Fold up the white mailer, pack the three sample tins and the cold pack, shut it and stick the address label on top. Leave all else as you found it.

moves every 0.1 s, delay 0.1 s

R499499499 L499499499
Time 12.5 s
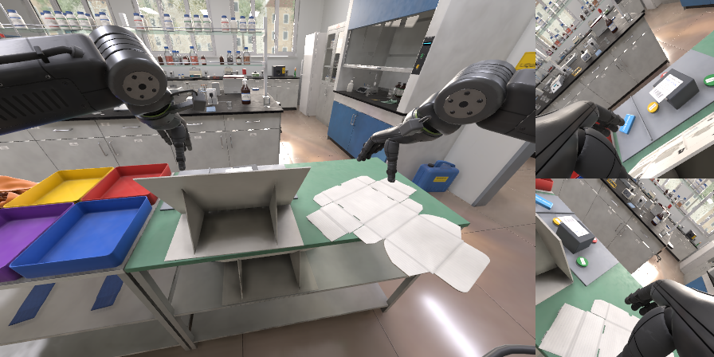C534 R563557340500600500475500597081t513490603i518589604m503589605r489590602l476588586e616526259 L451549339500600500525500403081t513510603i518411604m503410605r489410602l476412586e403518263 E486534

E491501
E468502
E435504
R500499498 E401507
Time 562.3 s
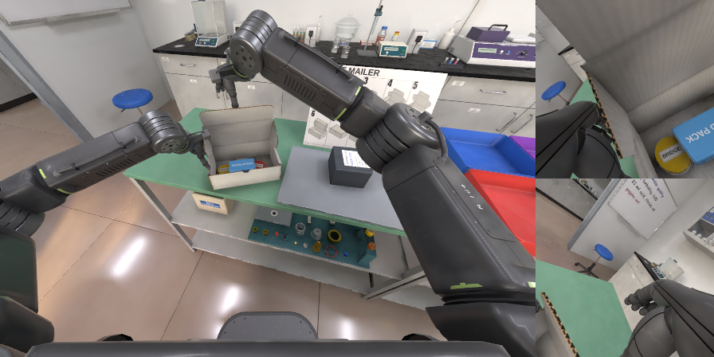C548 R471557369486597521446474580081t514495604i518588605m503589605r489590602l476588585e553547308 L449598355524597506528499404061t513498604i518424606m504424605r489423602l477423591e388564280 E500548

L500510499501500495500
L500510499501500495500
L500510499501500495500
L500509499501499495500
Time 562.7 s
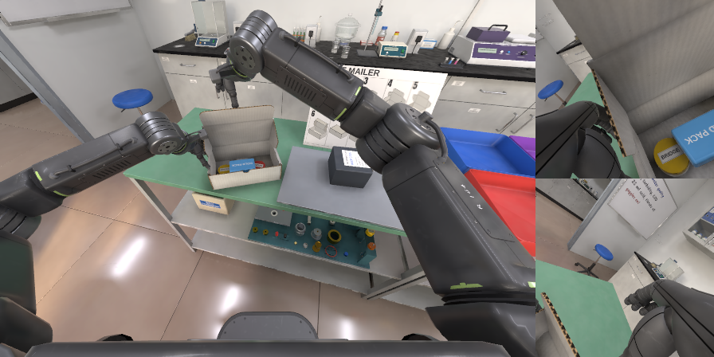C548 R471557369486597521446475580081t513496604i518588605m503589605r489590602l476588585e553547308 L449598355529595507527499404061t514498604i518424606m504424605r489423602l477423591e386565278 E500548

Rt501498499 L500510499501499494500
L501510499501499494500
L501509499
Rt501499500
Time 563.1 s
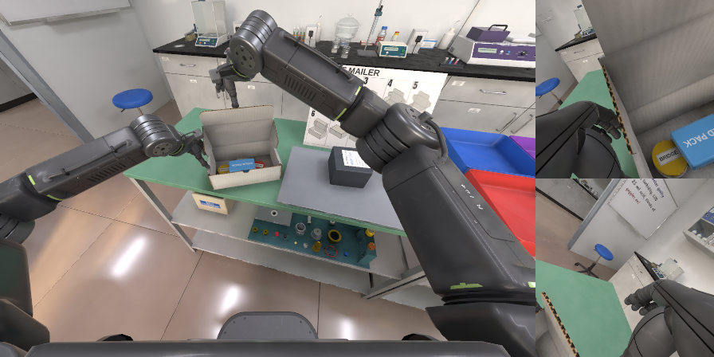C548 R471557369486597521446475580081t514495603i518588605m503589605r489590602l476588585e553547308 L449598355536593509528498404062t514498604i518424606m504424605r489423602l477423591e385566276 E500548

L502509499
Rt501499500
hold
L502510499
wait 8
R501501498500499500500
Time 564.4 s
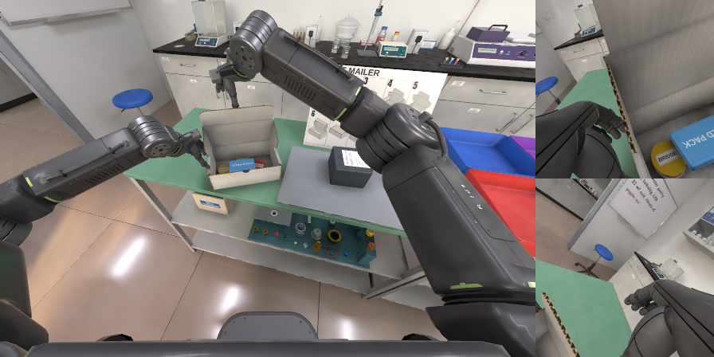C548 R471557369486597521446475580081t514495603i518588605m503589605r489590602l476588585e553547308 L449598355537592509528498404061t514498604i518424606m504424605r489423602l477423591e385566276 E500548

R502502495500498500500
R502503491500497500500
R503504488500497500500t502498500
R503506486500497500500
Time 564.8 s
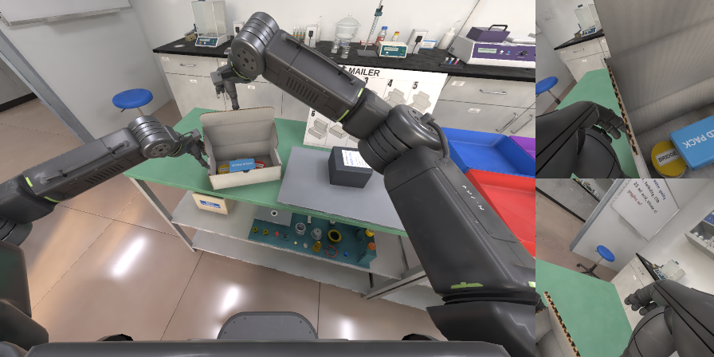C548 R471557367485597521444474578079t514497604i518588605m503589605r489590602l476588585e555548308 L449598355537592509528498404061t514498604i519424606m504424605r489423602l477423591e385566275 E500548

R504507486500497501500
R504509486e514503499
R503509486t501497499
R503510487e513497498
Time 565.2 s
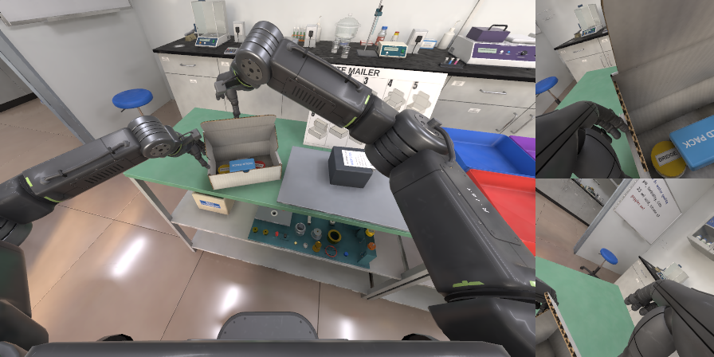C548 R472560362484596521442474577079t514497604i518588605m503589605r489590602l476588585e559549308 L449598355537592509528498404061t514498604i519424606m504424605r489423602l477423591e385566276 E500548

R503510487500500500500
R504511488
R504511488500500501500
R503511490
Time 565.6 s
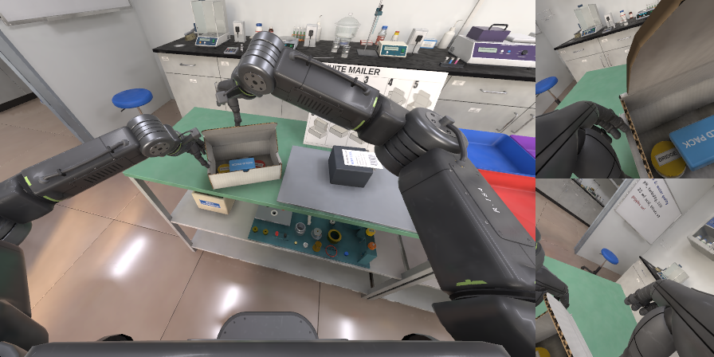C548 R473562358484596521442473577079t514497604i518588605m503589605r489590602l476588585e563549308 L449597355537592509528498404061t514498604i519424606m504424605r489423602l477423591e385565276 E500548

R502509492e507502499
R501505495500500500500
hold
R501501499
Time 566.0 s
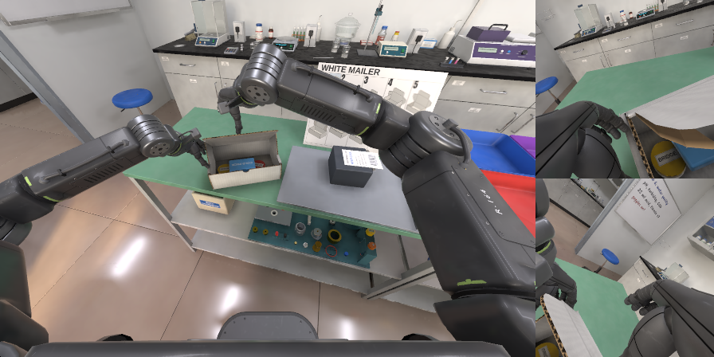C548 R473565356483596522442473577079t514497603i518588605m503589605r489590602l476588585e564549307 L449597355537592509528498404061t514498604i519424606m504424605r489423602l477423591e385565276 E500548

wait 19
R501502498501500500500
R502505496
R502508494501500501500
R503511492501500501500
